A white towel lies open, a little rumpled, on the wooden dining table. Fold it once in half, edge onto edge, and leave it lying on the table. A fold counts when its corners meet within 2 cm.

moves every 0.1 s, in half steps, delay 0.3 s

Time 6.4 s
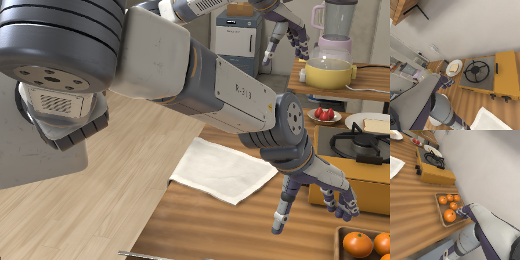C525 R549612407500600500588500547096t515488623i521606624m504606625r487607622l472604602e475524346 L558581529500600500412500452096t515512623i521394624m504394625r487393622l472396602e474568560

Re499560474
Re499556478
Re501554484
Re500552485
Re500550487
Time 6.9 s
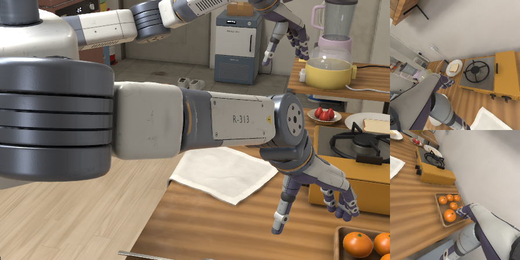C525 R549612408500600500588500547096t515488623i521606624m504606625r487607622l472604602e474540337 L558581529500600500412500452096t515512623i521394624m504394625r487393622l472396602e474567560

Re502546490
Re503546492
Re501542493
Re502538495
Re503536496
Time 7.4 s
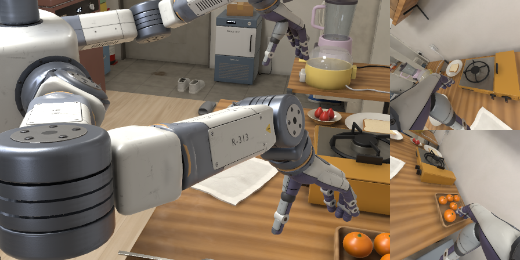C525 R549612408500600500588500547096t515488623i521606624m504606625r487607622l472604602e474554333 L558581529500600500412500452096t515512623i521394624m504394625r487393622l472396602e474567560

Re503538496
Re504536498
Re504534498
Re504532498
Re503534501 Le502502499
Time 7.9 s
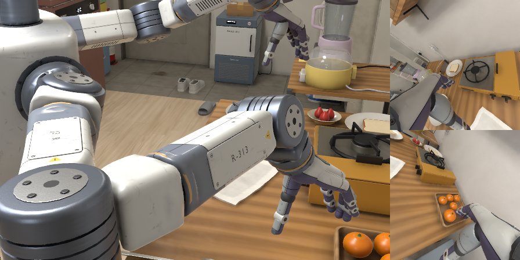C525 R549612408500600500588500547096t515488623i521606624m504606625r487607622l472604602e475564332 L558582529500600500412500452096t515512623i521394624m504394625r487393622l472396602e474568560

Re503534501
R496498511500502500500t500510501i500490501m500489500r500489500l500492504e511526504 L499506503500504500500t500490501i500510501m500511500r500511500l500508504
R489500534500510500500t500512501i500488501m500488500r500488500l500491505e528510509 L501518511500514500500t500489501i500512501m500512500r500512500l500509505
R483500563500518500500t500513501i500487500m500488500r500489500 L502534519500526500500t500487501i500513500m500512500r500511500
R473504594500526500500t500512500i500489500m500488500r500488500l501493503 L503554521500538500500t500488500i500511500m500512500r500512500l501507503
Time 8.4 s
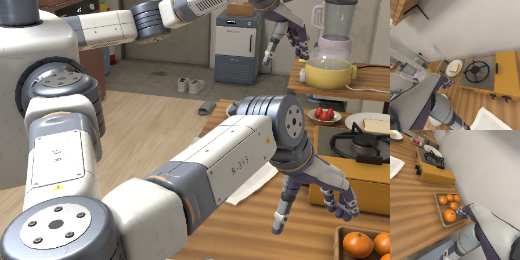C525 R549612408500600500588500547096t515488623i521606624m504606625r487607622l472604602e475573332 L558581529500600500412500452096t515512623i521394624m504394625r487393622l472396602e474568560

R469506614498532501500t500512500i500488500m500488500r500488500l501491503 L503568516500546500500t500488500i500512500m500512500r500512500l501509503
R469506618500534500500t500512500i500488500m500488500r500488500l500490502 L503572512500550500500t500489500i500512500m500512500r500512500l500511502
R469508618500534500500t500501500i500498500m500496500r500494500l500491501 L502574510499550498500t500494500i500506500m500507500r500507500l500509501
R466512617500534500500t500508500i500497500m500498500r500494500l500492500e652464637 L500574509499548498500t500492500i500503500m500502500r500506500l500507500
R467516619500536500500t500501500i500496500m500496500l500498500e641460660 L500574509500548500500t500499500i500503500m500503500l500502500
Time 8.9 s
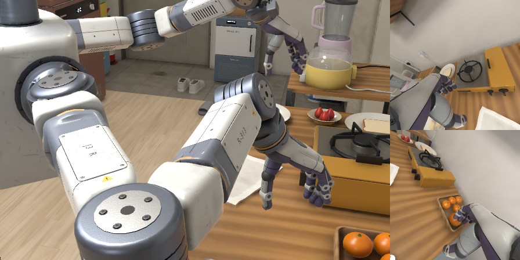C525 R544612425500600500595500531063t515508625i521585625m504586625r488586622l473591609e494570339 L559592533500600500403500477063t515492625i521415625m504414625r488414622l473409609e469576566

R468518616500536500500t500503500m500495500r500497500l500497500e618470672 L502574508500550500500t500497500m500504500r500503500l500503500
R468526616500534500500t500504500m500498500e592488684 L501574506498550501500t500492499i500505500
R467532615501534502500t501518497i500492499m500496499r500499500e565484686 L500572504500548500500t501480496i500510498m500505499
R466542611501534502500t500503500i500497500m500498500e537462684 L502572504499548498500t499500500i500499500m500501500
R470550607500534500500t500496500i500502500m500499500e514454677 L502572504499550498500t500507501i500496500m500499500
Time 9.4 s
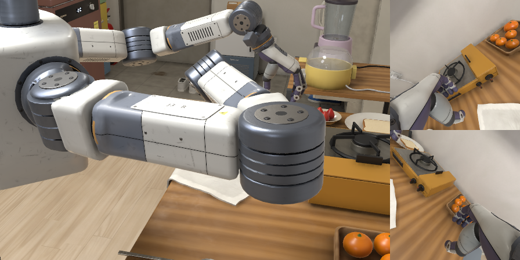C525 R535616456500600499600500500047t515515625i521576625m504577625r488577622l472580610e530562375 L559611535500600500402500521046t515484625i521424625m504423625r488423622l472420610e463588570

R473558594500532500500e496468661 L499570503500548500500i500495501
R479564578502530499500e490502630 L500562500500544500500
R484564556502524499500t500499500e492530592 L500552500500536500500t500501500
R489556534500518500500e496538557 L500540500502528499500
R493538519500512500500 L500526500502518499500
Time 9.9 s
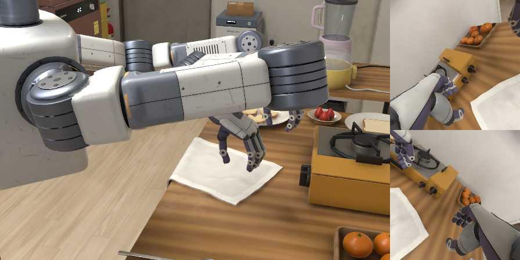C525 R528627483500600499595500470041t515519624i521575625m504575625r488576622l473578610e539555421 L559630536500600499421500561041t515481624i521425625m504425625r488424622l473421610e463596567

R495518509 L500512500
hold
hold
L500500500500500500500
hold
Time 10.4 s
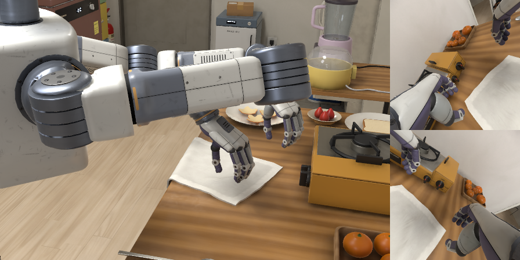C525 R525639492500600499590499456043t515518624i521576625m504575625r488576622l473578610e537562436 L559639536500600500436500576042t515481624i521424626m504424625r488424622l473421610e466598563

R502500499
hold
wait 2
R504506503 L499506498
R506520508 L494520492
R510536513 L490538487
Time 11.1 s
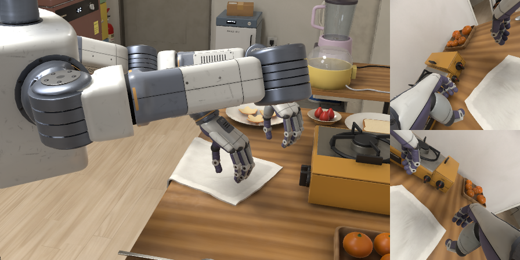C525 R525639492500600500590500456043t515518624i521576625m504575625r488576622l473578610e538561436 L559639536500600500436500576042t515481624i521424626m504424625r488424622l473421610e466598563

R513546518 L490548487
R512550516502500499500 L490552489
R509546509 L493548490
R504540505 L495540494
R501530502 L498530496
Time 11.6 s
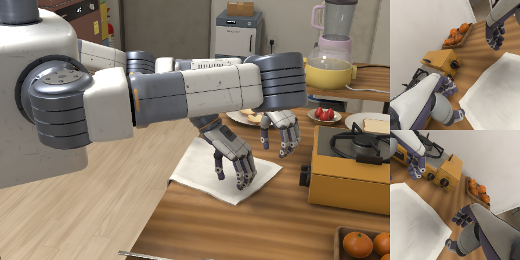C525 R528647495500600499590500456043t515518624i521576625m504575625r488576622l473578610e537566438 L558647534500600500436500576042t515481624i521424626m504424625r488424622l473421610e464602562

R501520502 L500522500
R500514500 L500518500
R500514500 L500516500
R500514500 L500514500
R500512500 L500514500
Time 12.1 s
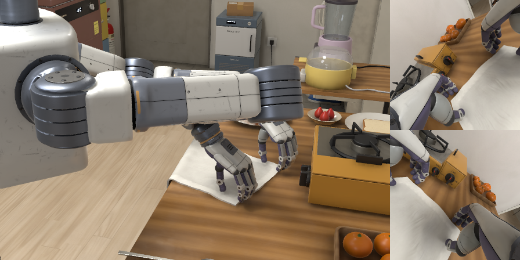C525 R528655496501600500590500457043t515518624i521576625m504575625r488576622l473578610e537572440 L557655533500600500436500576042t515481624i521424626m504424625r488424622l473421610e463606561

R500512500 L500516500
hold
Ri500499500
R502510499t500509500i500489500m500490500r500489500l500491500 L501512502t500490500i500510500m500511500r500511500l500509500
R502508499t501510499i500495500m500497500r500494500l500494500 Lt501490499i500506499m500503499r500506500l500507500
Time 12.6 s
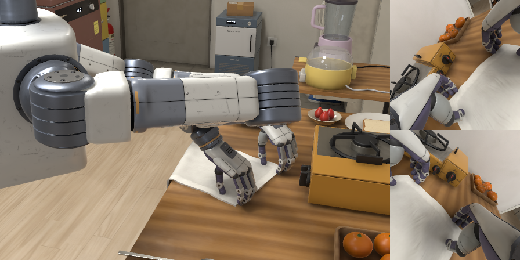C525 R528657496501600501590499456042t515519624i521576625m504575625r488576622l473578610e537574441 L557657532500600500436500576042t515482624i521425625m504424625r488424622l473421610e463607560

Rt502525494i500489497m500494498r500495500l500495499 Lt502475494i500513497m500506498r500505500l500506499
Rt504536488i499483495m500491497r500497500l500496500 Lt504464487i499517494m500508497r500504500l500505500
Rr500496500l500496500 Lt503471489
Ri500489497m500492498r500495500l500495500 Li500511497m500508499r500505500l500505500
R497504499t501514493i500487496m500492498r500495500l500495500 Lt501485494i500512497m500506499r500504500l500504500
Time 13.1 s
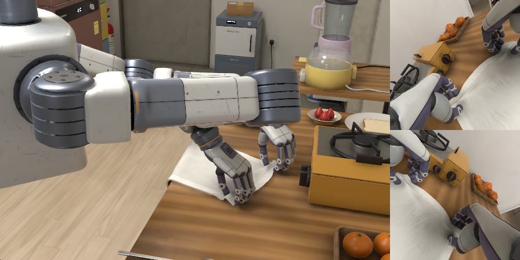C525 R528657496500600501590500457016t516535621i521565624m504568624r488569622l473571609e537574440 L557658533500600500436500576016t516466621i521437623m504431624r488431622l472430609e463607560

R499506498t501515493m501491498r500495500l500495500 Lt501484493i500514496m500506499r500504500l500504500
R499508498i499486496l500496500 L500508500t501483492i500515495m500506498r500504500l500504500
Rt501516492i499485495m501491497r500497500l500497500 L501510502500500500500t501482492i500516495m501507498r500504500l500504500
Rt501517492m500491497l500498500 Li499516495
Ri500484495m500490497r500498500l500498500 L498512501t501481491m500507498r500502500l500502500
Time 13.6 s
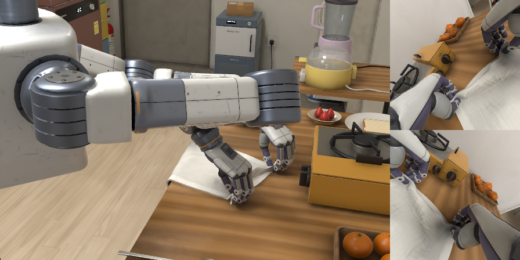C525 R529658496501600501590499456002t518545619i521561624m504563624r488561622l472563609e536574441 L557658532500600500436501577002t518456619i521439624m504439623r488439622l472437609e463607560

Rt501518492 L498512501t501480490i499517494m500507498r500502500l500502500
Rt501519491i499483494m500490497r500498500l500498500 Lt501479490i499518494m500508498r500502500
Rr500498500l500498500 Lr500502500l500502500
Rt501520490i499482493m501490496r500498500l500498500 Lt501478489r500502500
Lt501477489i499519493m501508497r500502500l501502500
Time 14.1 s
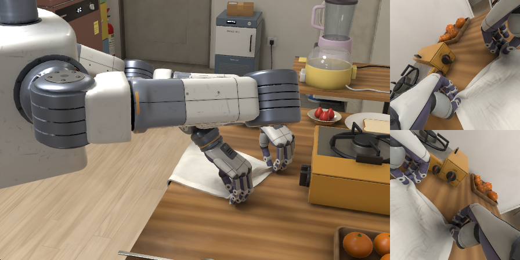C525 R529658496501600501590499456001t518545620i522561625m504561625r488558622l472560609e536574441 L557658532501600499436501577001t518457620i521440625m504441624r488443622l472441609e463608560

Ri499481493m501490496r500499500l500499500 Lt501476488
Rt501520489r500499500 Lm501509496r500502500l500502500
Rl500499500 Li499520492m500509496
Rt502521489m500490496r500499500 Lt501475487
Ri500480493
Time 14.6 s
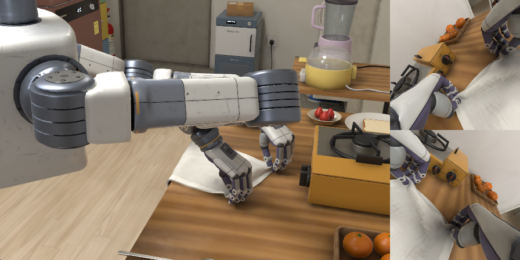C525 R529658496502600501590499456000t518546620i521562625m504559625r488556622l472557609e536574441 L557658532501600499436501577001t518457621i521441625m504441625r488446622l473444609e463608560

Lm501509496
R499510498t502522489r500499500l500499500 Ll500501500
R499502498m501490496 L501506506
R500484500i498480492 L500488504r500501500
R500458500499500503500t501523488i498479492m501489495r500499500l501499500 L502460504
R500424500 L503424501i501521491m500509496
R500402500r500499500l500499500e502440486 L500398500t502475487
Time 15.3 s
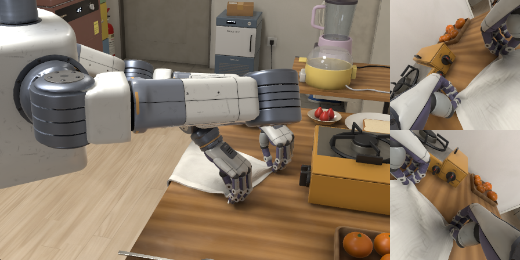C525 R529657496501600501590499456000t518545621i522561626m504559625r488554622l472556609e537574440 L557657532501600499436501577000t517457621i519440626m504442625r488447622l472446609e463608560

R500394500499500503500i499478491e500430485 L500388500
R503392501t502524487l500499500e494416487 L500390500501500502500i496521492
R504394503e487402491 L502392499r500501500
R503396501e477394493 L499394498t499474486m501509496l500501500
R500396500e474404488 L499392498t499473486m501510496
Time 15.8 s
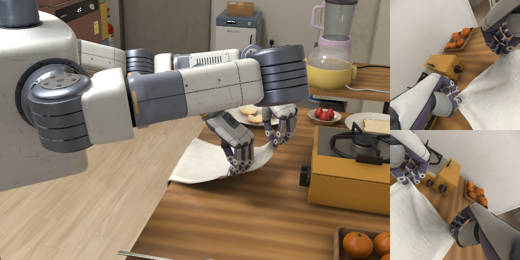C525 R528638496500600500590500456000t517545621i520561626m504558625r488553622l472555609e537562437 L557638533501600500435501576000t520457621i525441626m503443625r488448622l472446609e464601564

R501398502e471410485 L499396498r500501500l500502500
R503408501e472428487 L499406498501500502500
R503424501e471436489 L499422498m501507497
R503440501e473448490 L499440498
R502458504e482466495 L498460501r500501500
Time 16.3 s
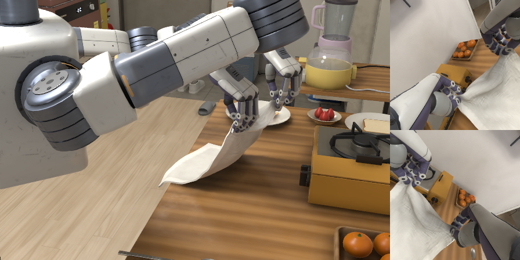C525 R529608497499600500590501456000t516545621i518561626m504558625r488553622l473554609e532537434 L557608532500600500436500576000t519455621i529443626m503446624r488449622l472447610e468586565

Re493488499 L498480501t500475487
R501496502
hold
Lt500475486i491521491m501508496
Lm501508497l501501500
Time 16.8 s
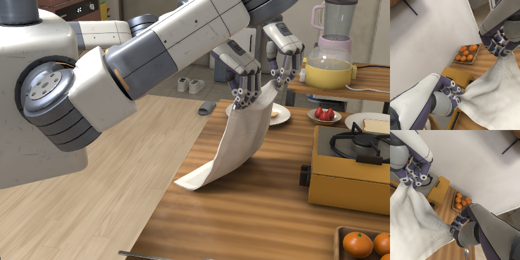C525 R529597497499600500590501456000t516545621i518561626m504558625r488553622l473554609e527526431 L556596532499600500435499576000t519454621i529443626m503446624r488450622l472448609e470578565

Lt500475486
R499502498 Lr500501500
Lt500474486m501508496
R500502500
hold
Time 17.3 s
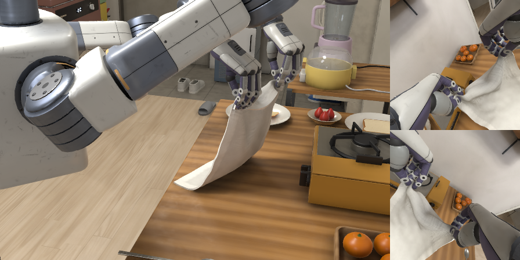C525 R529597497499600500590501456000t516545621i518561626m504558625r488553622l473554609e527526431 L556596532499600500435499576000t519454622i531444626m504447624r488450622l473449610e470578565

hold
Ll500501500
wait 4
R501504497 L502504499
R505520491 L509520491
R511542482498502501500 L515542480
R514568478 L520568471500502500500
R513588476500502500500 L521588470
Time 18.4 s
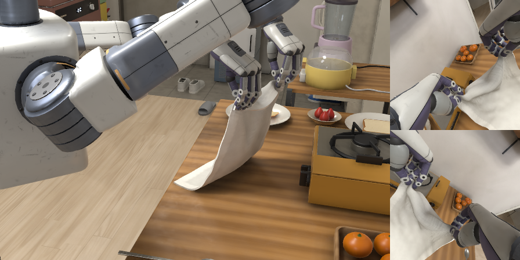C525 R529597497499600500590501456000t516545621i518561626m504558625r488553622l473554609e527526431 L557596532499600500435499576000t519454622i531443626m504447625r488451622l473450609e470578565

R500598487502502499500e518544516 L509600482500502500500
R484600499500504500500e512544534 L495602494
R467592515e506548555 L475596514499502498500e468556521
R455588527500502500500e500552566 L461592529e456556534
R448580535 L451584541499502498500e446552541
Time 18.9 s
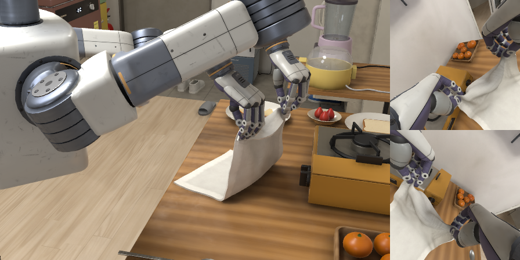C525 R532615492499600500589501455000t516545621i518561626m504558625r488553622l473554609e531535431 L561614526499600501436499577000t519454622i531443626m504447625r488451622l473450609e471588560

R443574540500502500500 L447578547500504500500
R439570544500504500500e489582571 L443572553
R439568544e485586567 L445568552498502501500
R449558537 L453558546
R459546530e482554542 L462546537500502500500
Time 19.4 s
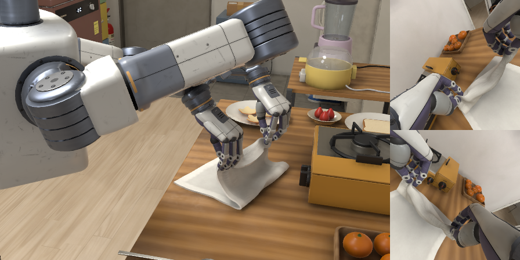C525 R520638499499600499589501453000t516545621i518561626m504558625r488553622l473554609e531548448 L551638533500600500438500578000t519454622i531443626m504447625r488451622l473450609e459601568

R472532520502502499500e488548526 L474532525
R482522513t503523488i502478492e493542514 L485522516
R492510506500500500500t502516493i502483494m500492497r500501500l500502500e501532502 L494512507t499483491i489516493m501505497r500498500l499497500
R498504501t499499500i501494498m500500499r500508500l499508500e506520493 Lt497499499i490506497m500498499r500493500l497491501
R503502496t497483503i500505499m500509500r500510500l499513500e506510493 L501502497t497519503i494493499m500487501r500483500l499482501
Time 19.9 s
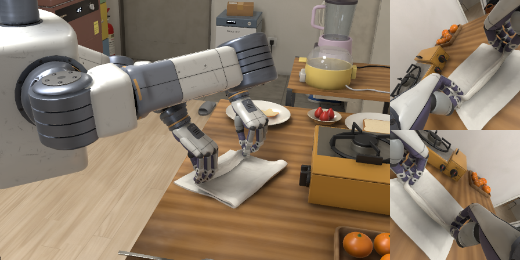C525 R508651508499600500588500452000t516545621i518561626m504558625r488553622l473554609e527565461 L540651544500600500439500579000t519454622i531443626m504447625r488451622l473450609e447609575

R505498496t497485503i500502499m500505499l500506500 L505498496t497515503i497500498m500492501r500493499l501491500
R506496495t498474502i500515500m500514500r500516500l500511500 L506498495t497528502i497488498m501481501r500488499l502487499
R506496495t499492501i500505500m500504500r500507500l501506500 L506498495t499510501i497494499m501490501r500494500l501496499
R506498495t500490500i500510500m500510500r500510499l500511500 L505498496t500512500i497485499m501481501r500487500l500488499
R505500496t500496500i500505500m500506500r500506499l500509500 L505500496t500505500i497490499m501484501r500489500l500491500
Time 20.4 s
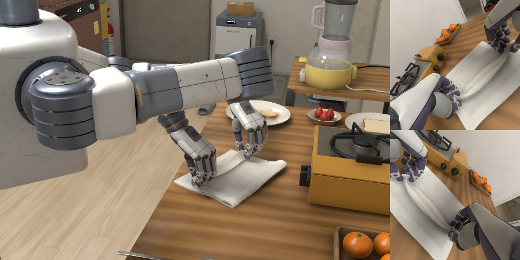C525 R507653508499600500588500452016t515533624i521563625m504564625r488562622l472564609e527570460 L539653545500600500439500579012t516466624i523437626m504439624r488439622l471436610e447610575

R505502496 L505502496i498492499m501486500r500492500
R505504496r500502500 L506504495
R505508496 L505508496i499503500
R503512496 L503512496i499505500m501498501
R497510504 L496510502i499507500m501499501
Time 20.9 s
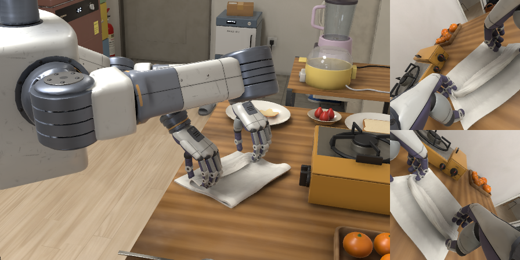C525 R509652507499600500588500452043t515518625i521576625m504576625r487576621l472578610e528569459 L540653544500600500439500579049t515482624i520417625m504419625r487424621l472422610e448609574

R490508511 L489508510i499508500m501500501
R475504523e487524519 L473506523i499509500m501501501
R461502534e482542524 L461504534i499509500m501501502
R451500543e476554529 L450502545i499508500
R449500546t500499500i500501500m500501500r500501500l500501500e469562532 L447502547t500501500i500506500r500499500l500499500
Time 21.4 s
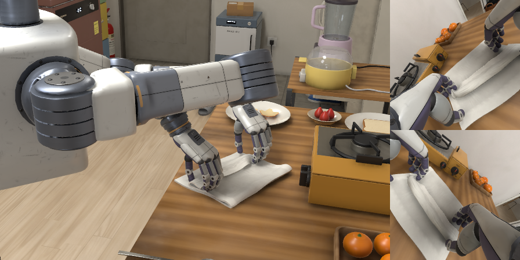C525 R509655507499600500588500452044t515517625i521576625m504576625r487577621l472579610e528571460 L540654544500600500439500579049t515483624i520418625m504420624r487423621l472422610e448610573

R450498543e467562529 L449500546
R452496540t500496500i500504500m500504500r500504500l500504500e464558528 L453496542t500504500i499501500m501493501r500496500l500496500
R459488535e467534529 L459488535m501492500
R467478529t500495500i500505500m500504500r500505500l501505500e475504527 L467478529t501505500i499498500m501490500r500495500l500495499
R478458519t501494500i500506500m500506500r500506500e487468524 L478458519t501506500i499496500m501488500r500494500l501496500
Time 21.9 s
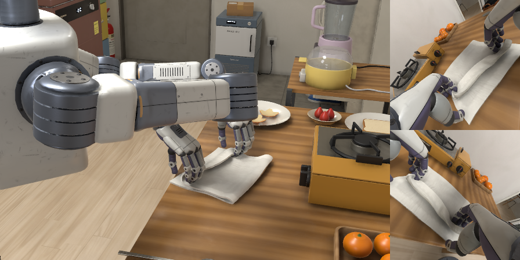C525 R497655518499600499588500452045t515517625i521577625m504577625r487577621l472579610e521585467 L529655554500600500439500579045t515483624i521423625m504424626r487423621l472421610e436611581

R491438509l500504500e499442516 L489436510t500505500i499495500m501490500l500495500
R507416497t500492500i500508500m500508500r500508500l500505499e512416503 L505416496t500508500i499490500m501488499r500492500l501495500
R515412489e518416492 L514412487m500495499
R513442490l500504499e515444489 L515440489i500494500m499500500l500496499
R506478493 Li501497499m499504500
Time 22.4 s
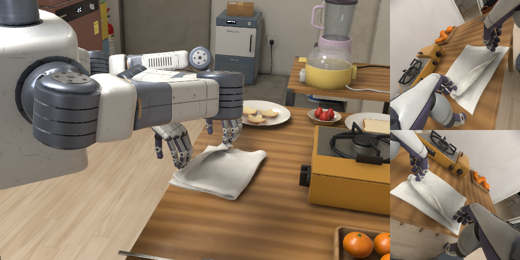C525 R490646524500600499588500452061t515509625i521584625m504585625r487585621l473587610e516583473 L521646560500600500439500579062t515491624i520417626m505410626r487415621l472413609e429607586

Rl500502499 Li501500499m499504500
Li501501500
hold
Li500501500
L499500498
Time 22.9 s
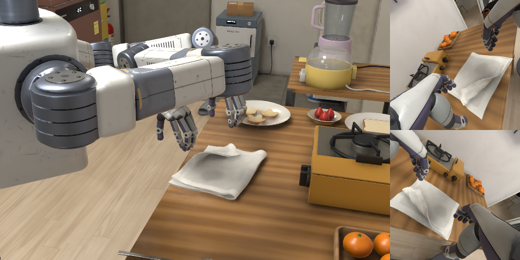C525 R492634522499600500588500452072t515503625i521590625m504590625r487591621l472592608e519571472 L523634559500600500439500579074t515497624i521408625m504408625r487409621l472408608e432602586

hold
Re499488503 L500500500
Re493464508
Re487440510
Re485434509
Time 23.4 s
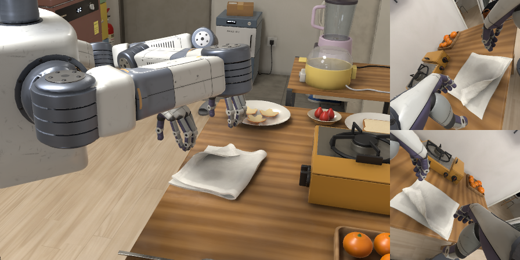C525 R492634522499600500588500452073t515503625i521590625m504590625r487591621l473589609e519571472 L523634558500600500439500579073t515497624i521409625m504409625r487409621l472407608e432602586

R498500496e485448507 L499500498t500494500i500507500m500506500r500506500l500507501
R494494474e499462494 L495500489498504501500t500488500i500512500m500512500r500512500l500508501
R491492447e513476481 L486504474497506504500t500493500i500506500m500508500r500507500l500505501
R489490434e520482473 L475510456498510505500t500491500i500505500m500502500r500506500l500505500
R487490435 L472516449498514505500t500498500i500503500m500503500
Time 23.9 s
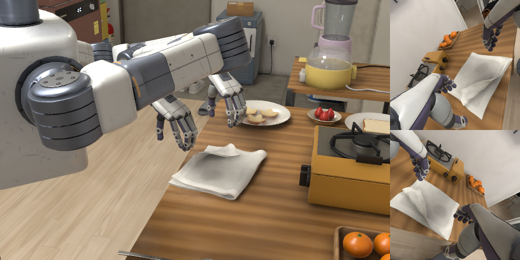C525 R492634522500600500588500452073t515503625i521590625m504590625r487591621l473589609e516558474 L523634558500600500439500579070t515496624i521411625m504410625r487410621l472410609e432602586

R489492448 L475520456497512504500t500499500i500502500m500501500
R490494465e490450493 L484520470497508504500t501487498i500508499m500506499
R492496473e445380510 L488518479497508504500t500500499i500501500m501500500
R494496472e423362514 L488518479497508504500t500502500m500501500
R497496475e438404505 L485526478497508504500t499506501
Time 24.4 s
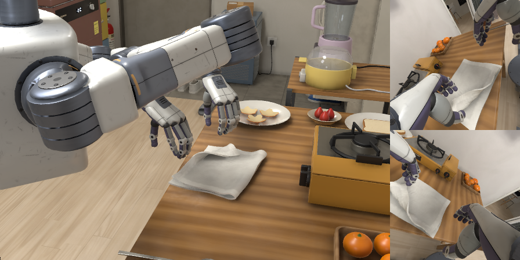C525 R489632507500600500588500452073t515503625i521590625m504590625r487591621l473589609e520554468 L518637548497600498446500584050t515485625i521421625m504420625r487421622l472419609e431605586

R500498485e470458501 L487544473496510506500
L492556477496512506500
L493556485497510504500
L495544494
L496530497500502500500
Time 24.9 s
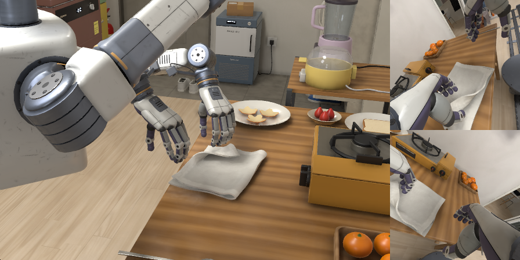C525 R487631501500600500588500452073t515503625i521590625m504590625r487591621l473589609e507530469 L514642543494600496452500588047t515484624i521422625m504422625r487421622l472419609e431609584

L497518504
L496510515
L492504526
L492500530
L494500525
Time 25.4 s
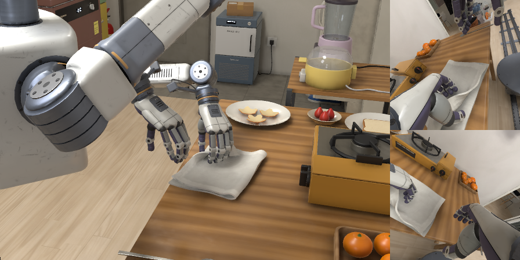C525 R487631501499600500588500452073t515503625i521590625m504590625r487591621l473589609e507530469 L513654540491599495457500590048t515485625i521422625m504422625r487421622l472419609e431612582

L498500514
hold
hold
L502498514
L505498529
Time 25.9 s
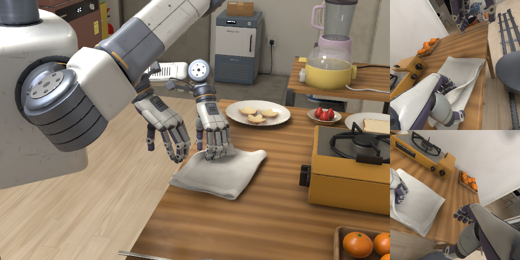C525 R487631501499600500588500452073t515503625i521590625m504590625r487591621l473589609e508530469 L511654546491599495457500590048t515485625i521422625m504422625r487421622l472419609e428612583

L507500539
L509500542
L507500548501500502500
L503500554
L496500557
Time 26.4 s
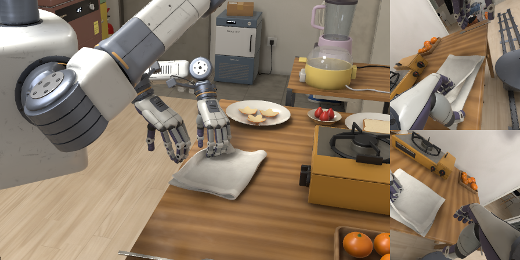C525 R487631501499600500588500452073t515503625i521590625m504590625r487591621l473589609e508530469 L512654551491599495457500590048t515485625i521422625m504422625r487421622l472419609e429611583

L486500560e489484514
L479498558
L473496557t500502500i500497500m500498500r500498500l500498500
L473488550
L475476547t500505500i500494500m500495500r500495500l500495500
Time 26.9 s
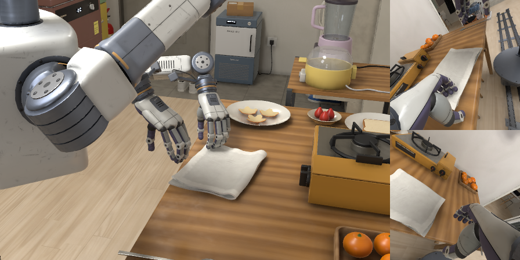C525 R488631501499600500588500452073t515503625i521590625m504590625r487591621l473589609e507530469 L512654565490599495457500590048t515485625i521422625m504422625r487421622l472419609e429608585

L481456535t500506500i500494500m500494500r500494500l500494500
L490436522t500505500
L501418502t500508500i500493500m500493500r500493500l501496499
L507414488
L507444488
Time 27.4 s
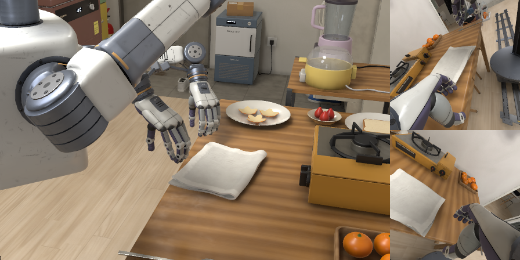C525 R488631501499600500588500452073t515503625i521590625m504590625r487591621l473589609e508530469 L505649578490599496457500590058t515489625i521416625m504417625r487416622l472413609e424604589

hold
L500500500
hold
hold
R506504513499496498500t500511500i500488500m500488500r500488500l499490500e511518504
